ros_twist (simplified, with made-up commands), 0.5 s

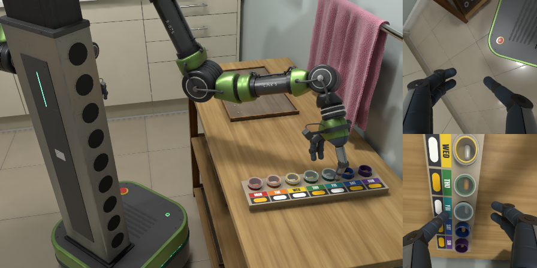R 136 -762 813, 0 0 -100, 59 80 0, 76, tips 0 -47 146, 12 46 146, -12 46 147. L 189 236 687, 34 5 -94, -93 -14 -34, 49, tips 0 34 146, 12 -33 147, -12 -33 147. Base. Camera -733 -982 1482, 67 49 -55, 58 -81 -3

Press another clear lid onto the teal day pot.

right_twist: {linear: {x: 0.009, y: 0.007, z: -0.005}, angular: {x: 0.00, y: 0.00, z: 0.00}}
right_gripper: {position: 0.076}
right_thumb: {thumb_x: 0.000, thumb_y: 0.000, thumb_z: 0.000}
right_index: {index_x: 0.000, index_y: 0.000, index_z: 0.000}
right_middle: {middle_x: 0.000, middle_y: 0.000, middle_z: 0.000}
left_twist: {linear: {x: 0.000, y: 0.000, z: 0.000}, angular: {x: 0.00, y: 0.00, z: 0.00}}
left_gripper: {position: 0.049}
left_thumb: {thumb_x: 0.000, thumb_y: 0.000, thumb_z: 0.000}
left_index: {index_x: 0.000, index_y: 0.000, index_z: 0.000}
left_middle: {middle_x: 0.000, middle_y: 0.000, middle_z: 0.000}
cmd_vel: {linear: {x: 0.000, y: 0.000}, angular: {z: 0.000}}
